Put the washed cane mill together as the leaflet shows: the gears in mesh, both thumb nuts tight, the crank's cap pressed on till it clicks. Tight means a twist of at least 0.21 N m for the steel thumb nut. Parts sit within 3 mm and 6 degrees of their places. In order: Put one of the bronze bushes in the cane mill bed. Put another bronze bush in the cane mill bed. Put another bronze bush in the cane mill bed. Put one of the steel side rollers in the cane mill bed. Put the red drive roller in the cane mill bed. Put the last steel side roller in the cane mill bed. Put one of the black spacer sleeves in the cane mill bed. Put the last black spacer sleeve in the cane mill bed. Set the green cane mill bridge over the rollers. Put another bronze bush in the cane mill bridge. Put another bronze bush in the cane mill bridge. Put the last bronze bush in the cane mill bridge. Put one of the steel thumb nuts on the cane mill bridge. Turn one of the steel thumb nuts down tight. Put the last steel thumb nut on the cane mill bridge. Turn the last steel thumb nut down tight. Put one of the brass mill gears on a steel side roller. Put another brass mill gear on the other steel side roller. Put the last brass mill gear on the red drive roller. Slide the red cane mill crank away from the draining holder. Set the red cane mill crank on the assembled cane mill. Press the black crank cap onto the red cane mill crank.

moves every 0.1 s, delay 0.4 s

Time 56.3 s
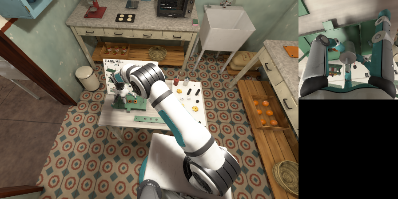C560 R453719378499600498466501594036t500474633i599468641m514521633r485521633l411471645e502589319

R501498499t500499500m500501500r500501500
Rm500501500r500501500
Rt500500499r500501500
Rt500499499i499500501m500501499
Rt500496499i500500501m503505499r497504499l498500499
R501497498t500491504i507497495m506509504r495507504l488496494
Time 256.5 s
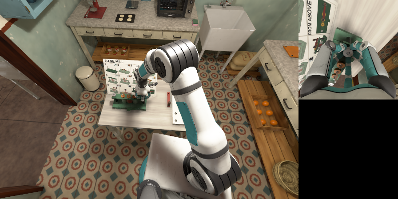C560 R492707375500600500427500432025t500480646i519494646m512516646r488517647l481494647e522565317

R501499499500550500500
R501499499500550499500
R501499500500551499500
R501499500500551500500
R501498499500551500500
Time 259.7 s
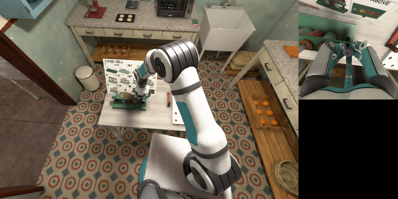C560 R492707375500600500573500431028t500478646i519491647m514516647r489519647l478495647e522565317

R501499499500451500500m502502500r499502500
R501499499500452500500r499501500
R501499499500458500500i502500500m500502500r499500500l499498500
R500499499500476500500i502501500m499502500r499499500
Rt500499500r499499500
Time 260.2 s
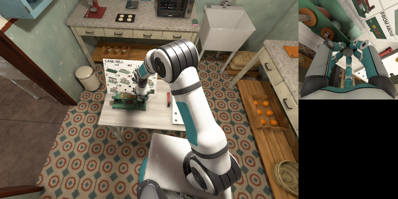C560 R492707375500600500600500508035t500475646i522491647m516519646r487522647l476495646e522565317

R501498498r499499500l500499500
hold
R501499499
Rt500503500i497501500m498498500r502497500l503500500
Rt500505500i495502500m497497500r503495500l505501500
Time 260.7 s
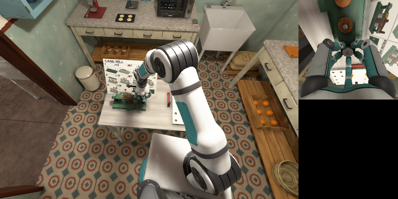C560 R492707375500600500589500546036t500474646i524492647m516520646r485521647l475493646e522565317

Ri495502500m497497500
Rt500505500i495502500m497496500r503495500l505501500
Rt500499500i497501500m497496500r503495500l501500500
Rt500499500i499500499m497496500r500499499
R501499499500505500500t500504498i495502497m498498498r503496497l505501498
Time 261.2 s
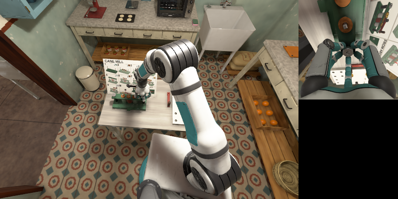C560 R492707375500600500589500545030t500477647i522493647m514519647r487518647l478493647e522566317

R501499498500515500500t500509496i489504494m495493495r507491494l510504495
R501499498500523500500t500512495i484506492m492489492r510487492l516505492
R501499499500526500500t500512494i483506491m490488491r509485491l516504491
R501498499500521500500i484507491r507484491l515502492
R501498499501511500500m488491492r505483491
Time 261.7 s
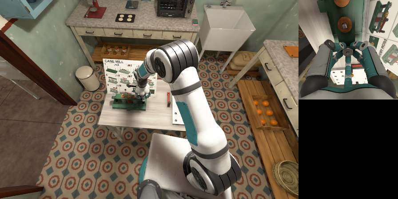C560 R492707375500600500592500540026t500478647i520493647m512516647r488517647l479493647e522565317

Ri486510492m487492493l515499493
Rr504483492
hold
Ri486510491m487492492r504483491
R501498499500502500500t500514494i483511490m485490491r505480490l518500491
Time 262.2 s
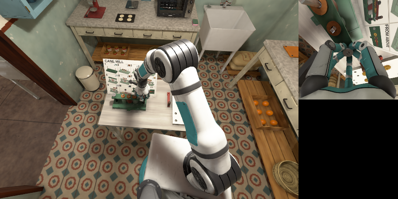C560 R492707375500600500600500507024t500479647i518492646m513514646r492518646l480496646e522565317

R501498499500511500500t500520489i475513482m481482484r511473482l527503484
R501498499500522500500t500523486i472514479m479479480r513471478l530504480
R501499499500527500500
R501498499500526500500m480480481r513470478
R501498498500517500500r511470479l531502480
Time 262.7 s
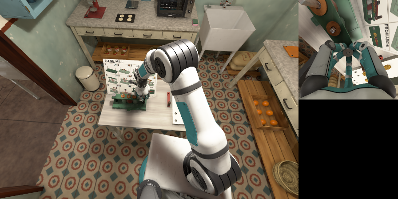C560 R492707375500600500600500504024t500479647i518493646m512515646r490517647l480495646e522565317

Ri474516480m478482482r510469479
R500498498501502500500l532500480
hold
Ri475517480m477483482r509468479
R500498499500502500500t501523486i474518479m476482481r510467477l533499478
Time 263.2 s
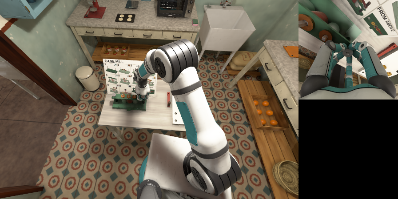C560 R492707375500600500594500467023t500480646i517492646m513513645r492518646l480496646e522566317

R501498499500511500500t501524485i473519478m475482480r510466476l535499477
R501498498500522500500t501524485m475482479
R500498498500527500500t501524485
R500498499500527500500
R500498499501518500500t501524485m475482480r509465476
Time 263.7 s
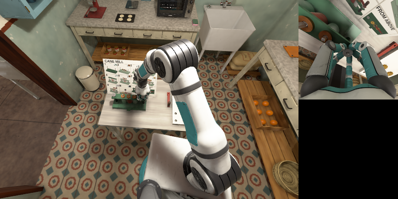C560 R492707375500600500592500460022t500480646i517493646m512513645r491517646l480496646e522566317

R500498499501508500500t501524485i473518478m474483480l535498477
Rt501524485i473519478m473484480r512467476l536497477
Rt501524485m472484480l536496477
Rt501520488i476515482m477485483r514474481l531499481
Rt500508496i491506494m492494495r504489494l512500494
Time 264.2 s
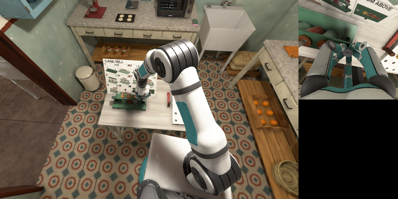C560 R492707375500600500573500432022t500480646i517493646m513512645r489515646l480497646e522566317

R500497499t500499500i500500501m500499500r500499500l500500501
Ri501500500m500501500r499500500l500499500
Rt500499500l499499500
Ri500501499m499501499r499499499l500498499
Rt500498499i502500499m500502499r498500499l498498499
Rt500494500i507499500m502506500r495504499l495496500
R501498498i508499500m502508500r495505499l495495500
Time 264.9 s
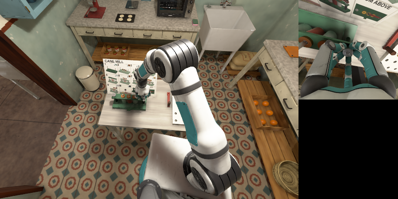C560 R491707375500600500572500431028t500478647i519492647m516514646r487518647l478497647e522565317

R501494498i506499500m501507500r497504499l497497500
R501490499i502500500m500504500r499502500
R501484499r501501501
R501480499m500500501l500499500
R501482499m500500501
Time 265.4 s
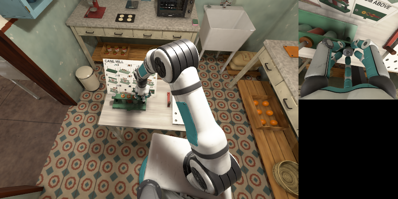C560 R491706375500600500572500430039t500473647i526491646m517521646r483522646l473492646e522565317

R501487498
R501493498
R501497499
hold
hold
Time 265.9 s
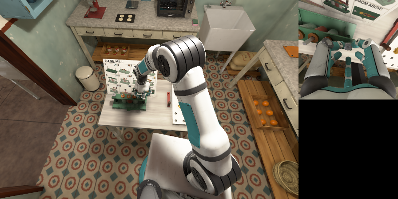C560 R491697375500600500572500430040t500472647i526491646m517523647r484523647l473491646e524560313

Ri501500500
Rt500492503i511497504m504506502r496506502l490497504
Rt500474506i533489506m515521506r484521506l461488506
Rt500454504i568478494m526536504r473536504l438480497
Rt500449497i571477483m528540498r471539498l436479486
Ri553483478m523532494r477531494l455485483
Rt500480494r487518494
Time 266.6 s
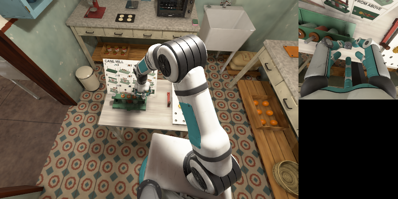C560 R492697375500600500572500430057t500463650i538488650m521529650r479529650l462488651e524560313

Ri509497492l487496491
Rt500496499i506498495l490497492
Rt500499500l492497493
R503499498t500509501i505498495m499498500r502498500
R510499495t500514500m497495500r504495500
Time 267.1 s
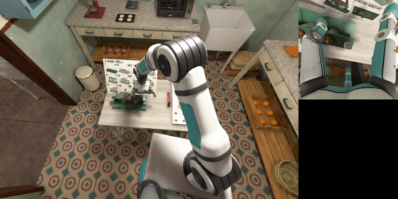C560 R492697375500600500572500430158t500410646i607465635m552572647r448571647l396466636e524560313

R521501493t500512500m495493500r505493500
R534506494t500509500m494492500r506492500
R543511495t500506500m494492500r506492500
R548514500t500505500m494492500r506491500
R551515505500498500500t500504500m494492500r506491500
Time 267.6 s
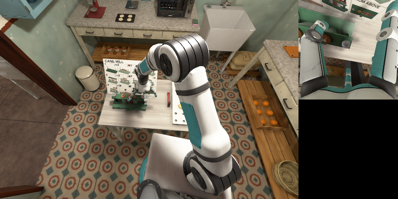C560 R498698373500600500572500431145t500422647i609464632m548566647r452566647l388463629e526558313

R551515509500496500500t500505500m494492500r507491500
R550515512500495500500t500506500m494491500r507491500
R548515517500493499500t500507500m494491500r507491500
R547515520500492499500t500507500m494491500r507491500
R546515523501491500500t500508500m493491500r507490500
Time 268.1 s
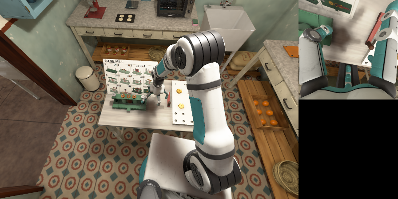C560 R522706375500600500574500433121t500430647i609464632m540555647r461554647l388463629e538559319

R544515526501490500500t500508500m493491500r507490500
R542515528501489499500t500508500m493492500r503496500
R540514529500489499500t500508500m497496500r503496500
R537513529500490500500t500509500m498497500
R531511526501492500500t500505500
